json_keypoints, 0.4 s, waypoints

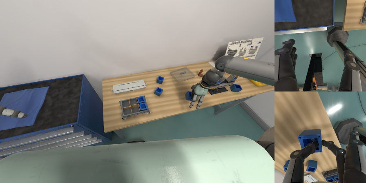R 451 -449 121, 0 0 -100, -97 25 0, 3, tips 0 -12 144, 23 85 142, 0 9 146, -23 81 144. L 266 472 407, 0 0 -100, 0 -100 0, 126, tips 0 76 145, 23 -74 147, 0 -74 147, -23 -74 147. Base. Camera 124 -6 720, 56 -4 -83, -7 -100 0
{"right": {"points": [450.8, -449.3, 240.9, 461.7, -452.0, 120.9, 439.6, -446.4, 121.0], "thumb": [0.0, -11.7, 143.9], "index": [23.0, 85.1, 142.5], "middle": [0.0, 8.8, 145.8], "ring": [-23.0, 81.2, 143.8]}, "left": {"points": [266.2, 471.9, 527.2, 265.9, 398.8, 407.2, 266.0, 544.9, 407.2], "thumb": [0.0, 75.7, 144.9], "index": [23.0, -74.1, 146.5], "middle": [0.0, -74.1, 146.5], "ring": [-23.0, -74.1, 146.5]}, "base": [0.0, 0.0, 0.000]}

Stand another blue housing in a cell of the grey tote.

{"right": {"points": [438.6, -336.9, 258.4, 448.4, -338.6, 138.4, 428.5, -335.9, 138.4], "thumb": [0.0, 16.6, 125.3], "index": [23.0, 90.4, 138.8], "middle": [0.0, -35.1, 110.8], "ring": [-23.0, 78.1, 144.9]}, "left": {"points": [266.0, 472.4, 527.1, 265.9, 399.2, 407.2, 265.9, 545.3, 407.0]}, "base": [0.0, 0.5, 0.000]}
